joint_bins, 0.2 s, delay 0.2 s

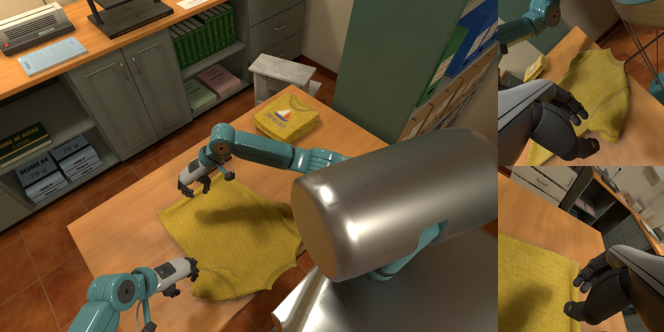R joints 62 6 -43 74 49 -75 -15, 579 14 102, 0 0 -100, 54 84 -1, 26, tips 15 27 124, 21 67 125, 4 68 126. L joints 93 69 -101 122 105 -48 -43, 381 206 108, 1 0 -100, -9 100 0, 33, tips 15 -23 125, 21 -70 126, 4 -70 125. Torso joints 283. Base. Camera 80 210 880, 47 -38 -80, -68 -73 -5

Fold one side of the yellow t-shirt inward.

128 128 128 128 128 128 128 68 128 128 128 128 128 128 128 128 128 128 128 128 128 128 128 128 85 128 128 128 128 128 128 128 128 128 128 140 112 139
